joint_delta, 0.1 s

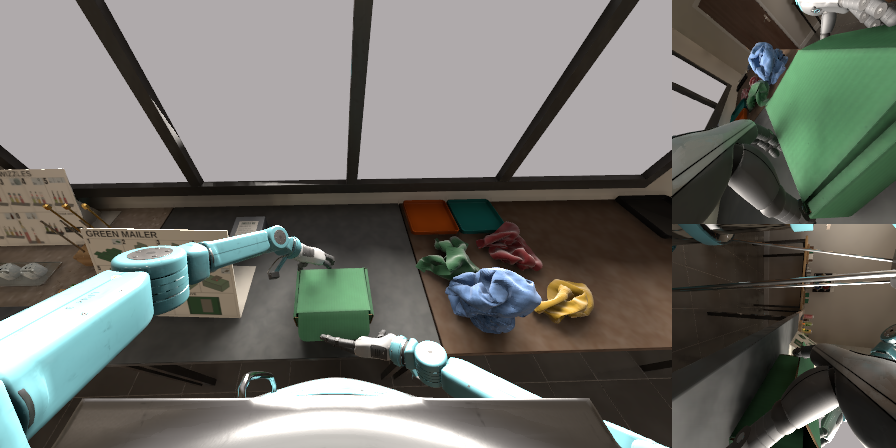R joints 0 33 -56 89 -56 8 14, 298 -64 898, 73 24 -64, -22 97 11, 96, tips 40 -31 112, 25 134 107, 5 154 101. L joints 55 15 -94 46 114 -32 -83, 491 71 918, 17 1 -98, -8 100 0, 82, tips 15 2 125, 21 -95 126, 4 -95 125. Torso joints 544. Base. Head 0 49. Camera 94 0 1599, 66 0 -75, 0 -100 0

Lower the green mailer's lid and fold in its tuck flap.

R448457591481488546416500t499499500i499500500m499497504 L500500500500500500500501t500500500i500499500m500500500
